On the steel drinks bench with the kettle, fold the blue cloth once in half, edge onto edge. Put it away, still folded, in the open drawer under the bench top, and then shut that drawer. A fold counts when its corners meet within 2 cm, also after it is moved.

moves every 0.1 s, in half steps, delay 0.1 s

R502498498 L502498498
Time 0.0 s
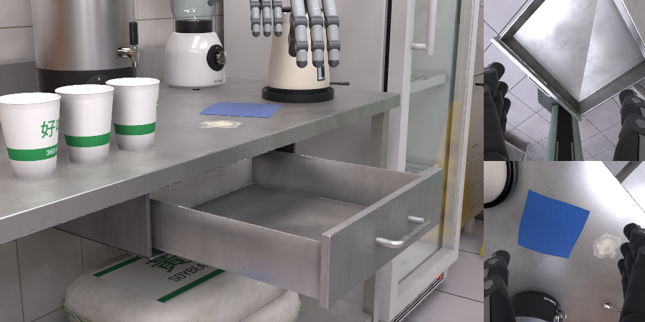C516 R509525609499600500515501401126t500425645i523574647m500574647r477574647e576435639 L524528501500600500485500599126t500576645i523426647m500426647r477426647e579436452

R502504500500494500500t500503500i500496500m500496500r500496500
R499512506500484500500t500507500i500493500m500493500r500493500
R496520511500474500500t500510500i500491500m500491500r500491500
R493524513500468500500t500510500i500490500m500490500r500490500
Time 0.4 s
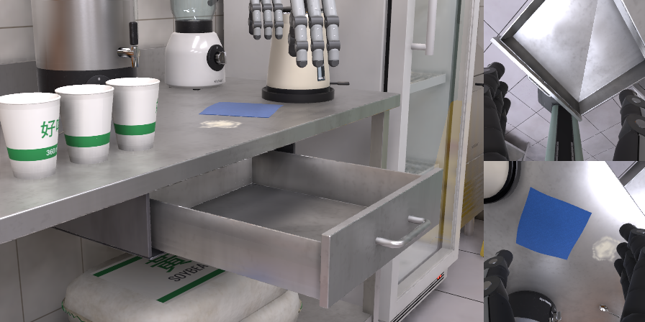C516 R508527610500600500523500403121t500430646i523568647m500568647r477568647e576436639 L524527501500600500485500599126t500576645i523426647m500426647r477426647e579436452

R493528513500466500500t500509500i500490500m500490500r500490500
R495528513500464500500t500507499i500489499m500489499r500489499
R495528515500464500500t500506499i500489499m500489499r500489499
R493528515498464500500t500506500i500490500m500490500r500490500
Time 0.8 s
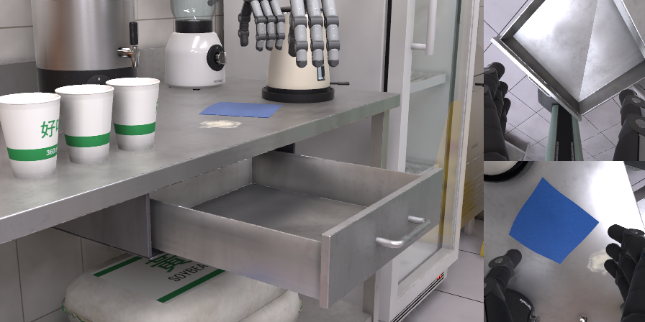C516 R506534613500600500548500412097t500440645i523555647m500555647r477555647e574437638 L524527501500600500485500599126t500576645i523426647m500426647r477426647e579436453

R493528515498464500500t500507499i500496500m500496500r500496500
R493528515500464502500t500508499i500497500m500497500r500497500
R495528513500464502500t500501500i500497500m500497500r500497500
R496526511500464500500t500511501i500491500m500491500r500491500
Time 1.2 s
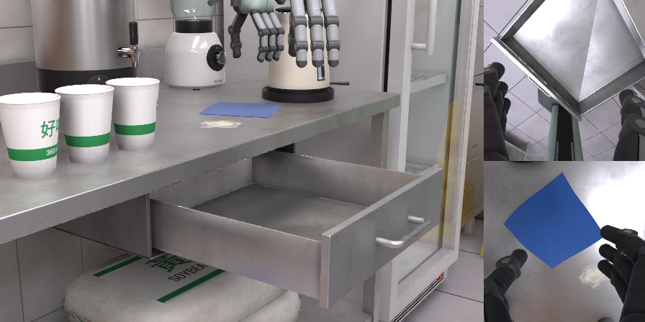C516 R504540617500600500570499428083t500447645i523548646m500548646r477548646e572439638 L524527501500600500485500599126t500576645i523426647m500426647r477426647e579436452

R496524509500464500500t500501500i500499500m500499500r500499500
R496522509500464500500t500504500i500502500m500502500r500502500
R498524510500464500500
R496528509500466500500
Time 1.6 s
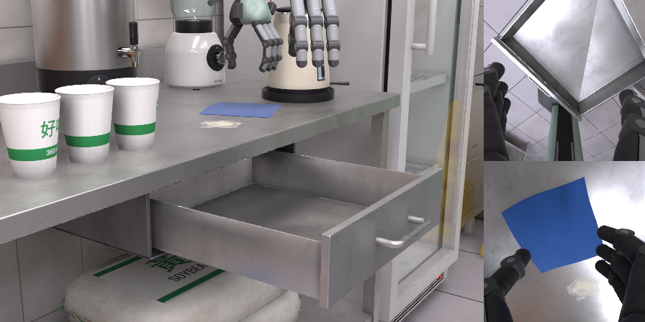C516 R503546619501600500587499450077t500451645i523546646m500546646r477546646e570441636 L524527501500600500485500599126t500576645i523426647m500426647r477426647e579436452

R495544513498470500500
R493566517498478500500
R493570517500484500500e474548497
R496556509500488502500
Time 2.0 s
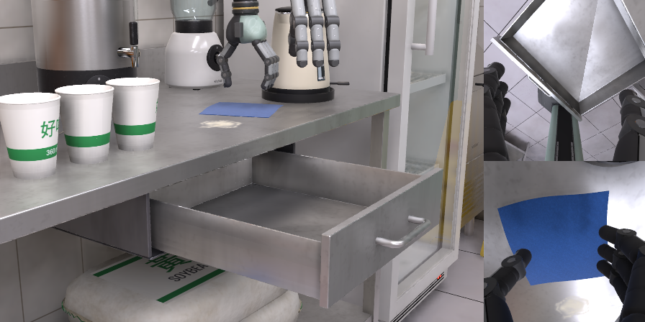C516 R501558623503600499595497468078t500451645i523547646m500547646r477547646e567445635 L524527501500600500485500599126t500576645i523426647m500426647r477426647e579436452

R501534504500492502500
hold
R502498498 L505498497
hold
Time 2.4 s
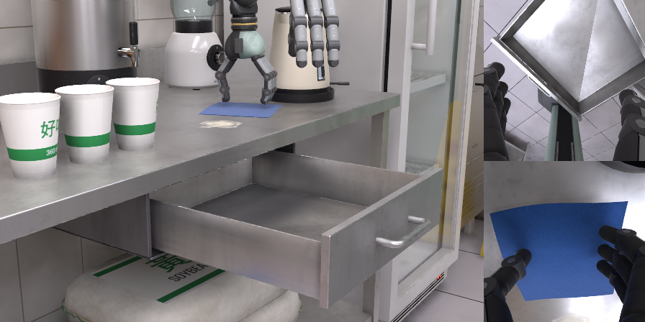C516 R500564624502600499596498473078t500451645i523547646m500547646r477547646e564451635 L524527501500600500485500599126t500576645i523426647m500426647r477426647e579436452

hold
hold
hold
R505494497
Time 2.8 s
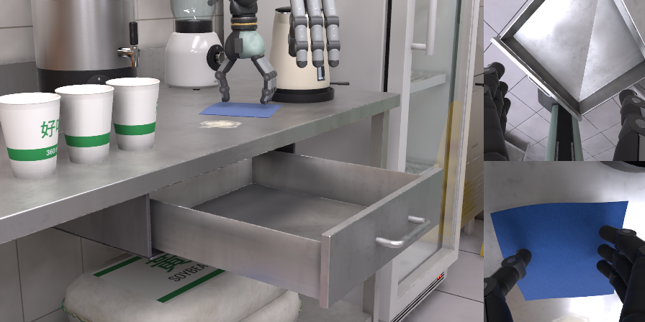C516 R500564624502600499596498473078t500451645i523547646m500547646r477547646e564451635 L524528501500600500485500599126t500576645i523426647m500426647r477426647e579436452

hold
hold
hold
R502498500
R502502500
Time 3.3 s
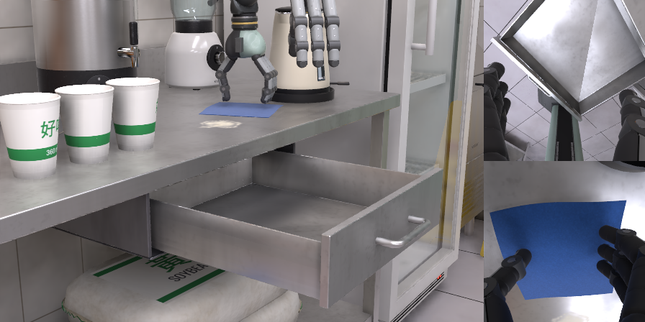C516 R501564623502600499596498473078t500451645i523547646m500547646r477547646e564450635 L524528501500600500485500599126t500576645i523426647m500426647r477426647e579436452

R502504500502498500500
R502506498
R502506498
R502504498
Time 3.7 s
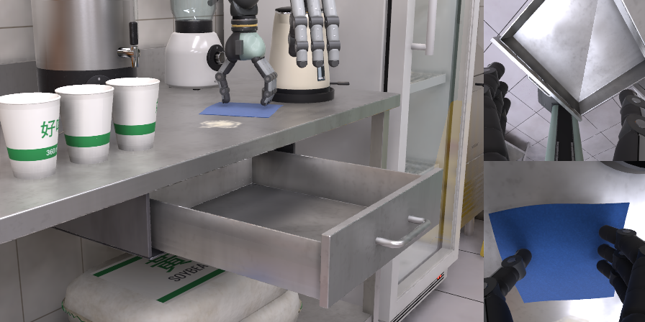C516 R501566624502600500597498474078t500451645i523547646m500547646r477547646e564451635 L524528501500600500485500599126t500576645i523426647m500426647r477426647e579436452

R502504498
R502504498
R502506498
R502506498
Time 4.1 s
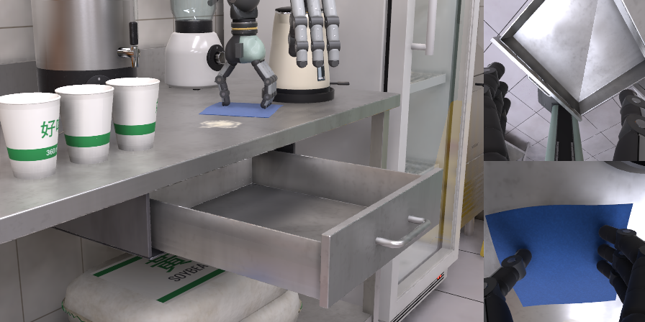C516 R500567624502600500597498474078t500452645i523547646m500547646r477547646e564452635 L524528501500600500485500599126t500576645i523426647m500426647r477426647e579436452

R504506499t500499500
hold
R504506499
hold
hold
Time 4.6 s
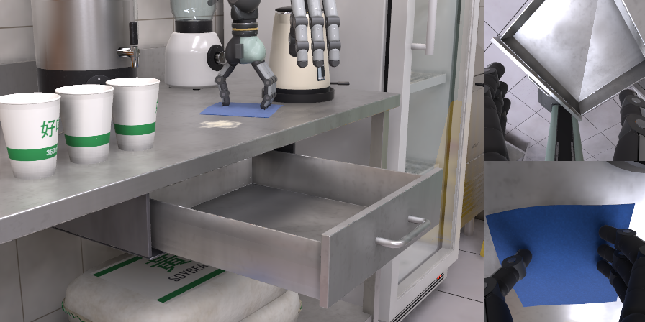C516 R500567624501600500597499474077t500452645i523547646m500547646r477547646e564452635 L524528501500600500485500599126t500576645i523426647m500426647r477426647e579436452

Rt500501500i500498500m500498500r500498500
Rt500505500i500494500m500494500r500494500
Rt500508500i500491500m500491500r500491500
Rt500511500i500489500m500489500r500489500
Rt500511500i500488500m500488500r500488500
Rt500512500i500488500m500488500r500488500
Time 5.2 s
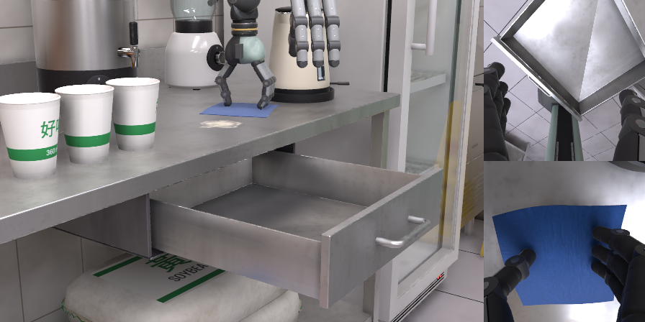C516 R500567624501600500597499474062t500458645i523538646m500538646r477538646e563452635 L524528501500600500485500599126t500576645i523426647m500426647r477426647e579436452

Rt500512500i500488500m500488500r500488500
Rt500512500i500488500m500489500r500488500
Rt500512500i500495500m500495500r500495500
Rt500505500i500495500m500496500r500495500
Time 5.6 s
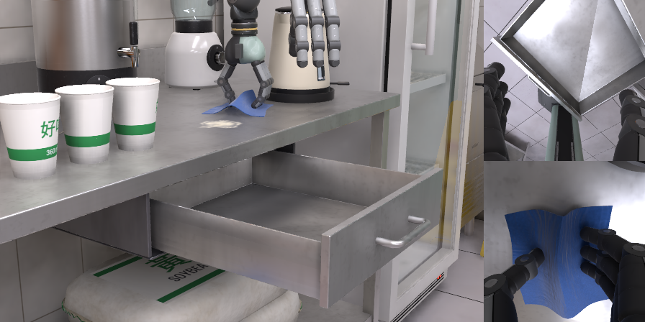C516 R500567624501600500597499474035t500472645i523524646m500524646r477524646e563452635 L524527501500600500485500599126t500576645i523426647m500426647r477426647e579436452

Rt500505500m500497500
Rt500502500i500499500m500499500r500499500
Rt500507498i500497499m500497499r500497499
Rt500512497i500495499m500495499r500495499
Rt500512497i500494499m500494499r500494499
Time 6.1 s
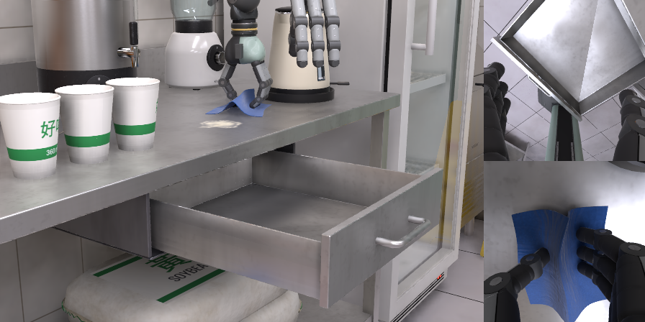C516 R500567624501600500597499474024t500479643i523520645m500520645r477521645e563452635 L524528501500600500485500599126t500576645i523426647m500426647r477426647e579436452

Rt500509497i500495499r500495499
Rt500506499i500496500m500496500r500496500
Rt500501500m500498500
Rt500498502i500500501m500500501r500499501
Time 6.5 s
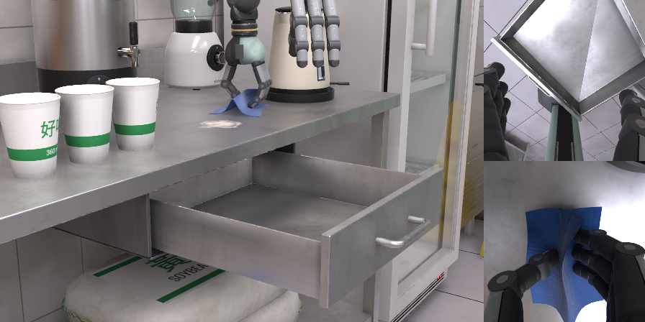C516 R501568624502600500597498474011t500487641i523516645m500516645r477516645e563453635 L524527501500600500485500599126t500576645i523426647m500426647r477426647e579436452

Rt500496502
Rt500496502i500501501r500501501
Rm500501501
Rt500492502i500507502m500507502r500506502
R502498498t500493502i500506502m500506502
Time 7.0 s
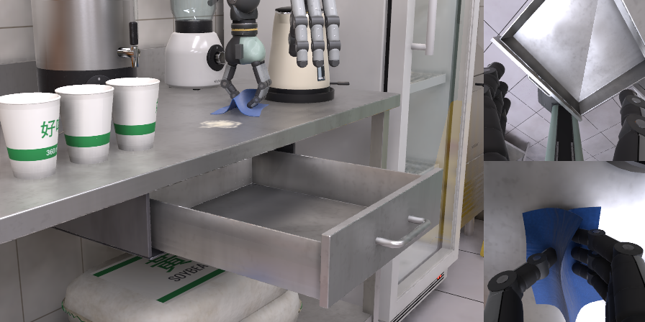C516 R500567624502600500597498474015t500483644i523516645m500516645r477516646e563452635 L524527501500600500485500599126t500576645i523426647m500426647r477426647e579436452

R502494498t500490502i500510502m500510502r500510502
R504492499i500509501m500509501r500509501
R505488495t500497500r500507500
R502486490i500501500m500500499r500501500
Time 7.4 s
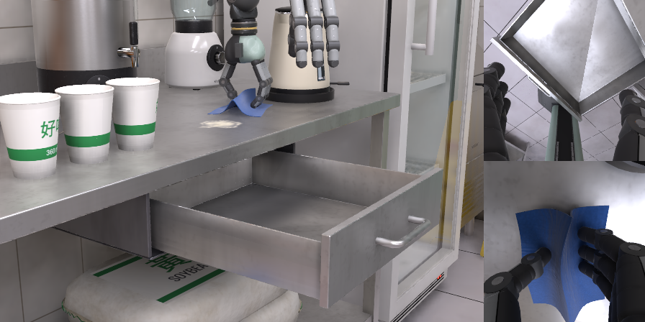C516 R500567624502600500597498474033t500475645i523525647m500525647r477525647e563452635 L524528501500600500485500599126t500576645i523426647m500426647r477426647e579436452

R498488481i500497499m500497499r500497499
R495494475
R496498471m500498500
R496498471i500499500r500499500
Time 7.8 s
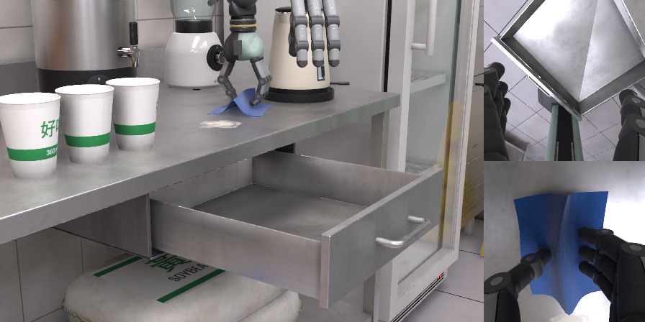C516 R500565620502600500597498474031t500475645i523524647m500524646r477524646e563451633 L524527501500600500485500599126t500576645i523426647m500426647r477426647e579436452

R498498481
hold
R502498498
hold
Rt500501500i500499500m500499500r500499500
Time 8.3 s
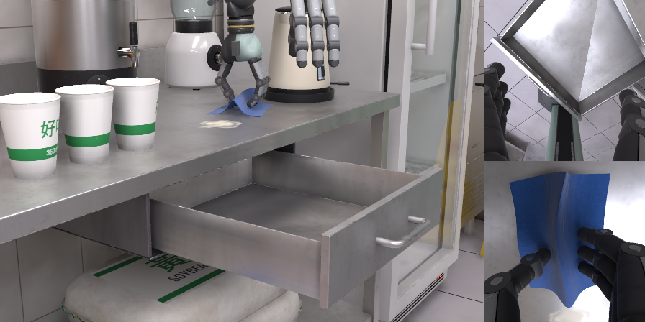C516 R499565616502600500597498474030t500475645i523523647m500523646r477523646e562451631 L524527501500600500485500599126t500576645i523426647m500426647r477426647e579436452

R502502498t500505500i500496500m500496500r500496500
R502506498i500495500m500495500r500495500
R500506498t500505500i500495500m500495500r500495500
R500504498t500505500i500495500m500495500r500495500
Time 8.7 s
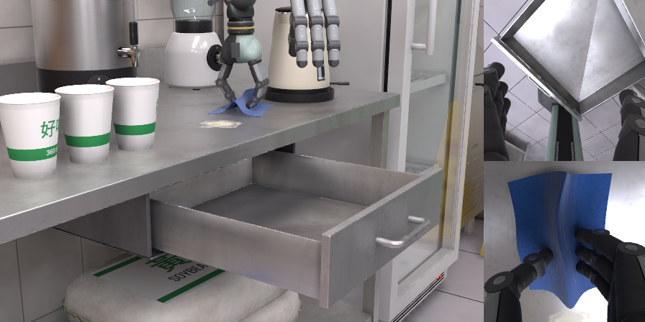C516 R499566616502600500597498474023t500479645i523520647m500519647r477519646e561452631 L524528501500600500485500599126t500576645i523426647m500426647r477426647e579436452

R502502498t500505500i500495500m500495500r500495500
Rt500505500i500495500m500495500r500495500
Rt500505500i500495500m500495500r500495500
Rt500505500i500495500m500495500r500495500
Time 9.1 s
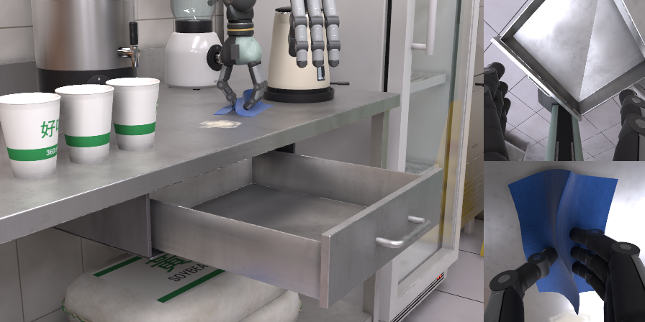C516 R498567616502600500597498474012t500484645i523514647m500514647r477514647e561452631 L524528501500600500485500599126t500576645i523426647m500426647r477426647e579436452

Rt500505500i500495500m500495500r500495500
Rt500505500i500495500m500495500r500495500
Rt500505500i500495500m500495500r500495500
Rt500505500i500495500m500495500r500495500
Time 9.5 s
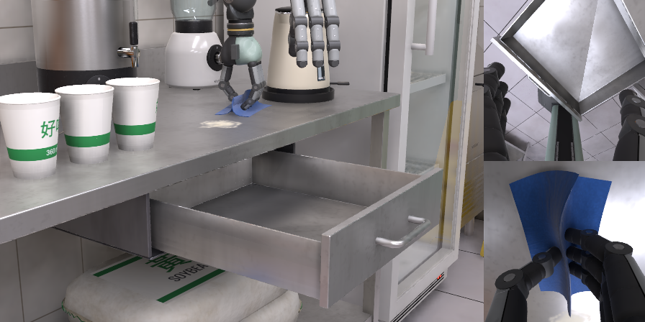C516 R498567616502600500597498474002t500489645i523508647m500509647r477509647e561452631 L524528501500600500485500599126t500576645i523426647m500426647r477426647e579436452

Rt500504500i500494500m500494500r500494500
Rt500501499i500494499m500498499r500494499
Rt500504499i500497499m500496499r500497499
Rt500509497i500496498m500494498r500496498
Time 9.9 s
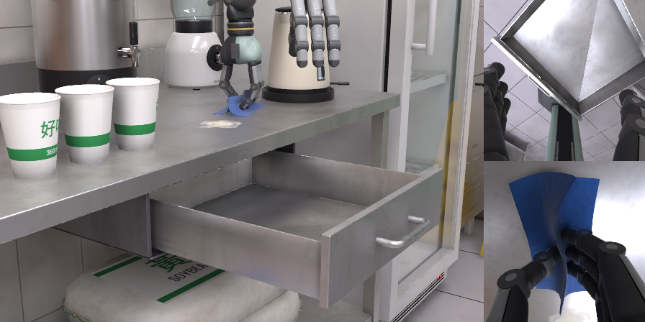C516 R498567616502600500597498474003t500488646i523504647m500508648r477505648e561452631 L524527501500600500485500599126t500576645i523426647m500426647r477426647e579436452

Rt500513495i500495497m500491497r500494497
R502494498500502500500t500515494i500494497m500490496r500493497
R504482499500504500500
R504464499500508500500r500493497
R502442498500512500500
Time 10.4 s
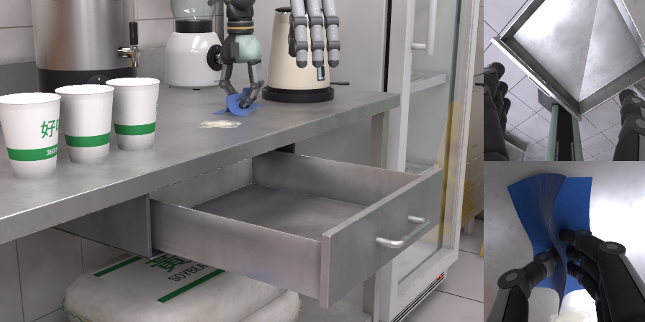C516 R498565616502600500596498473002t500489646i523503646m500509648r477505647e561451631 L524528501500600500485500599126t500576645i523426647m500426647r477426647e579436452

R503432495502516502500
R511434486502522502500
R518446473500526500500
R522468462500530500500
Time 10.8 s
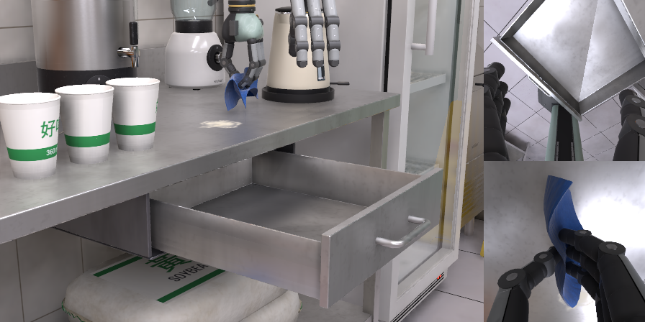C516 R499553615500600500592500461003t500489646i523503646m500509648r477505647e565444632 L524527501500600500485500599126t500576645i523426647m500426647r477426647e579436452

R527488458500528500500
R523498464500522500500
R517500475500516500500
R511500486
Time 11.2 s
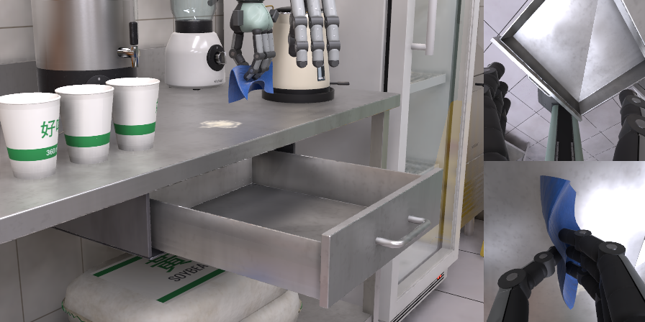C516 R504549607500600500583500444003t500489646i523503646m500509648r477505647e567442634 L524528501500600500485500599126t500576645i523426647m500426647r477426647e579436452

hold
R502498498
hold
hold
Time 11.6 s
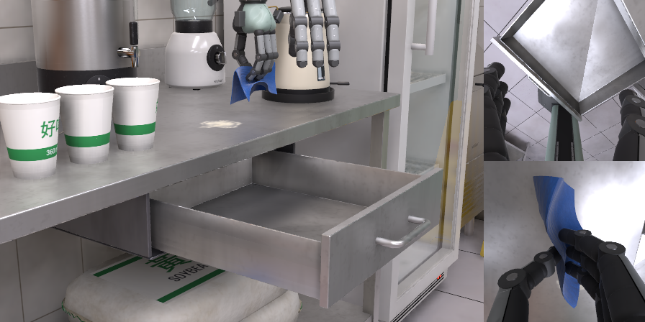C516 R505549606500600500581500441003t500489646i523503646m500509648r477505647e567442634 L524528501500600500485500599126t500576645i523426647m500426647r477426647e579436452

hold
hold
hold
hold
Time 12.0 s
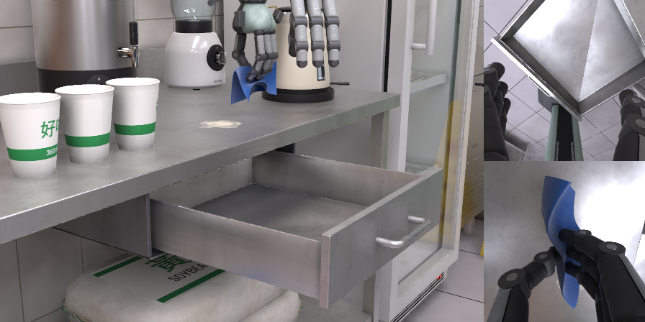C516 R505549606500600500581500441003t500489646i523503646m500509648r477505647e567442634 L524528501500600500485500599126t500576645i523426647m500426647r477426647e579436452

hold
hold
hold
hold
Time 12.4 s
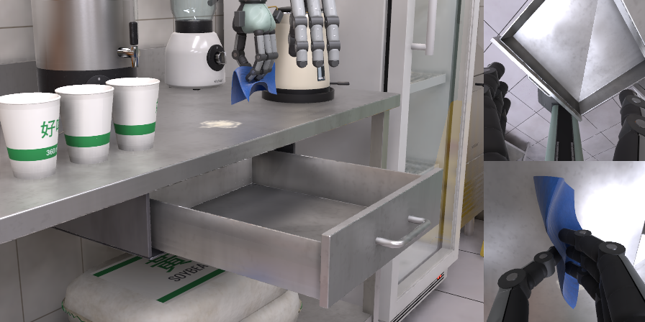C516 R505549606500600500581500441003t500489646i523503646m500509648r477505647e567442634 L524528501500600500485500599126t500576645i523426647m500426647r477426647e579436452

hold
hold
hold
hold
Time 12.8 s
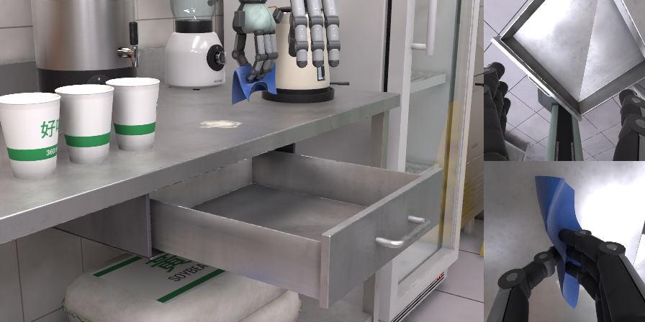C516 R505549606500600500581500441003t500489646i523503646m500509648r477505647e567442634 L524528501500600500485500599126t500576645i523426647m500426647r477426647e579436452

R505506497508500512500
R509514494516500522500
R512516492519500526500e500502502
R510516492521500527500e496504497
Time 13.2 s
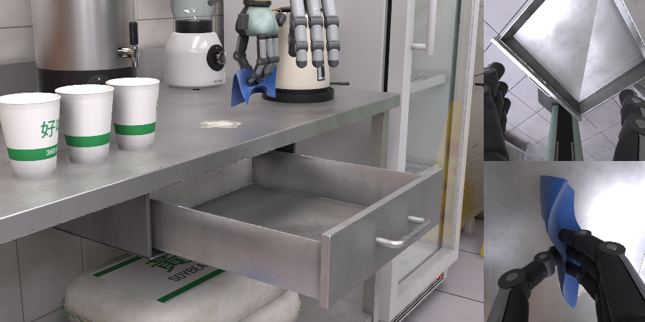C516 R505551606493600505581509441003t500489646i523503646m500509648r477505647e568442634 L524528501500600500485500599126t500576645i523426647m500426647r477426647e579436452

R510516492521500529500e490502488
R512518492519500526500
R516518489516500522500e484512487
R521518486511500516500e484524491
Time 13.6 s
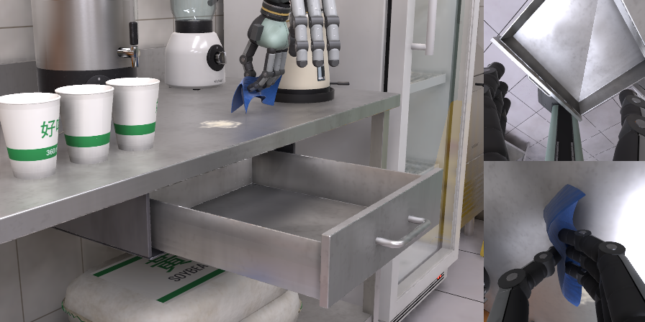C516 R506555604473594520576534445003t500489646i523503646m500509648r477504647e567442633 L524527501500600500485500599126t500576645i523426647m500426647r477426647e579436452

R528516481506500509500e485520491
R533514478
R536514474
R536512474
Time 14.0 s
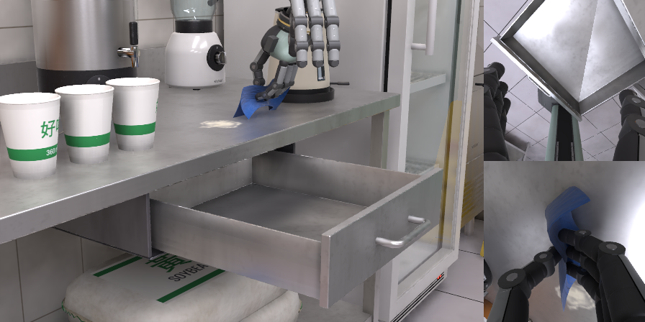C516 R511559601466591525573542447003t500489646i523503646m500509648r477504647e564445631 L524528501500600500485500599126t500576645i523426647m500426647r477426647e579436452

R534510474
R531508480
R519504487
hold
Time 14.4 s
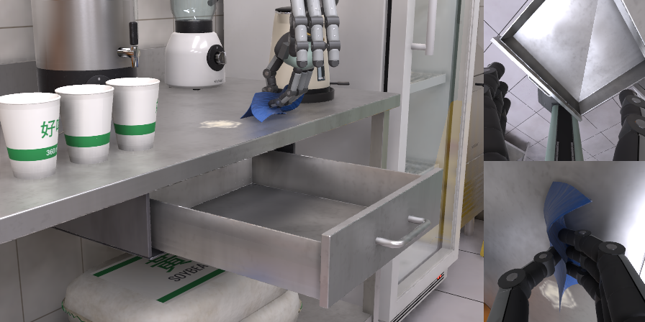C516 R518562596466591525573542447003t500489646i523503646m500509648r477504647e562446628 L524528501500600500485500599126t500576645i523426647m500426647r477426647e579436452

hold
hold
hold
R500482502494500491500
R497466504487500481500
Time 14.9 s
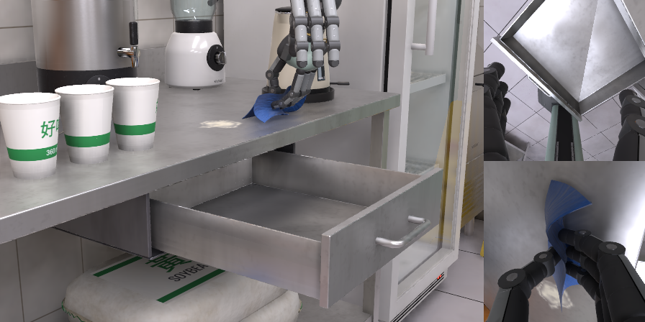C516 R519562595466591525573542447003t500489646i523503646m500509648r477504647e562446627 L524528501500600500485500599126t500576645i523426647m500426647r477426647e579436452

R493454505482500476500
R491454506479500473500
R486460509479500471500
R481470513479500471500
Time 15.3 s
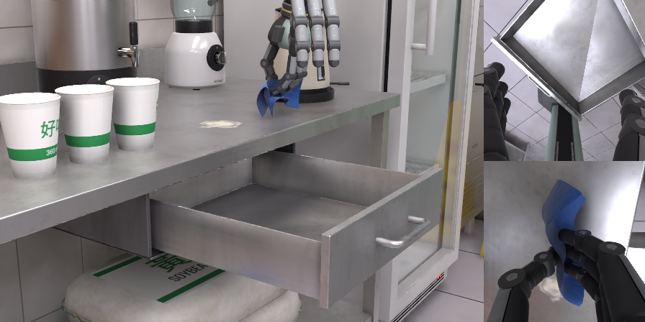C516 R518554596482597513579523443003t500489646i523503646m500509648r477504647e569443636 L524527501500600500485500599126t500576645i523426647m500426647r477426647e579436452

R479480514479500471500t500514493
R476488516479500471500
R476494518481500472500
R474494519480502469500
